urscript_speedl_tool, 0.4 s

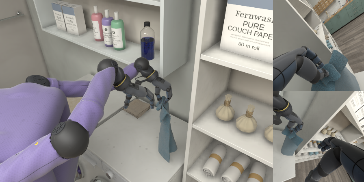R -19 552 701, 0 100 0, 100 0 4, 83, tips 17 -11 104, 26 92 107, 7 92 107. L 103 664 872, 13 99 -8, -90 15 40, 6, tips 26 -19 106, 26 -41 107, 7 -41 107. Camera 1062, -3 57 82, 100 5 0

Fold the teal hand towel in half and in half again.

speedl(in_tool([0.000, 0.000, 0.000, 0.00, 0.00, 0.00]), a=5) # right
rq_move(0) # right
set_thumb([0.000, 0.000, 0.000]) # right
set_index([0.000, 0.000, 0.000]) # right
set_middle([0.000, 0.000, 0.000]) # right
speedl(in_tool([0.000, 0.000, 0.000, 0.00, 0.00, 0.00]), a=5) # left
rq_move(255) # left
set_thumb([0.000, 0.000, 0.000]) # left
set_index([0.000, 0.000, 0.000]) # left
set_middle([0.000, 0.000, 0.000]) # left
